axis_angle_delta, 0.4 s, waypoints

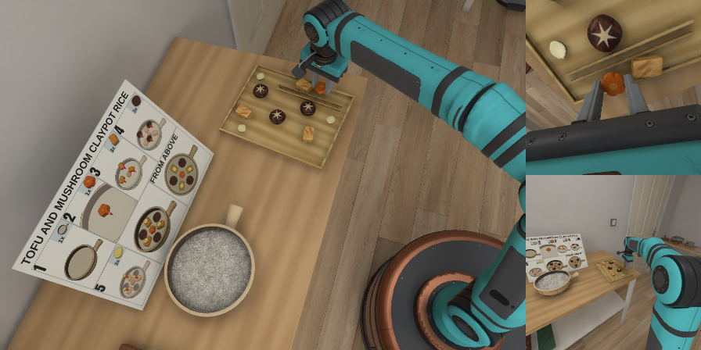R 597 -440 47, -1 -1 -100, 93 -36 0, 31. Camera 528 192 898, 17 -37 -91, -97 -25 -8

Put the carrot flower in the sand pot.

position: 1.2 3.4 7.0; rotation: 0.90 -0.43 0.04 0.4; gripper: 2.9
